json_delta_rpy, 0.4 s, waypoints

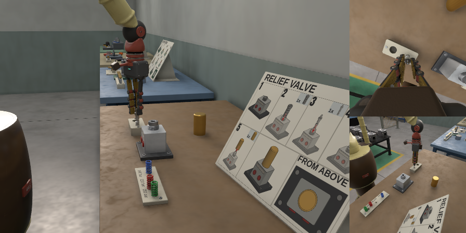R 493 343 942, 0 1 -100, 59 -81 0, 18. Camera 554 -854 1250, 6 96 -27, 100 -6 0

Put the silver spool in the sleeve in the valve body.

{"arm": {"position": {"x": 0.4, "y": -2.2, "z": 28.5}, "grip": 0.07}}
